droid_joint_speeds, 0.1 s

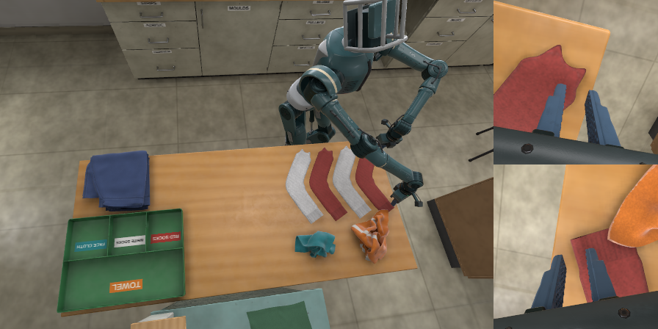R joints 84 10 -115 39 -84 59 -133, 670 -167 49, 25 -7 -97, -25 -97 0, 24. L joints 91 15 -115 93 -91 65 40, 431 29 48, 0 0 -100, 61 79 0, 24. Torso joints 412. Base. Camera 319 -1024 1323, -22 32 -92, 70 71 8

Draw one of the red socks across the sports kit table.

[-0.15, -0.15, 0.05, -0.37, 0.05, -0.02, -0.21, 0.78, -0.10, -0.03, -0.04, -0.08, -0.07, -0.07, -0.01, 0.79, -0.001, 0.000, 0.000, 0.00]
